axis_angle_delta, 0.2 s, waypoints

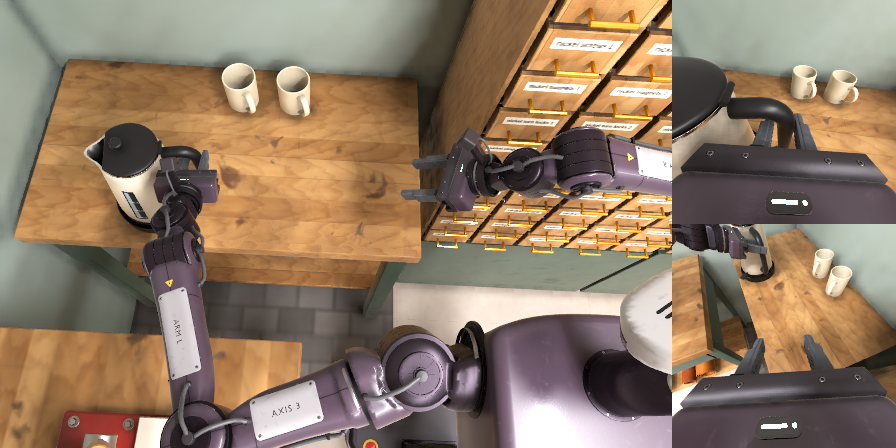R 413 203 260, 24 72 -65, 95 -31 1, 56. L 487 633 162, 90 7 -43, 7 -100 -1, 26. Camera 3 354 1048, 37 -1 -93, 4 -100 3

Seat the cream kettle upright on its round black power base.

right position: -0.1 0.0 0.0
left position: -0.1 0.1 -0.2; rotation: -0.87 0.50 0.01 0.6; gripper: 5.6
